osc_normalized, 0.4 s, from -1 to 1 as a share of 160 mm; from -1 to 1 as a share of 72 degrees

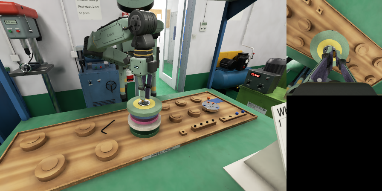R 721 8 188, 0 0 -100, 79 -62 0, 7. Base. Camera 1175 -23 418, -89 6 -45, 7 100 -1

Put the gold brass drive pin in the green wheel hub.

[-0.005, 0.005, -0.036, -0.005, -0.005, -0.007, 1.00, 0.000, 0.000, 0.000]
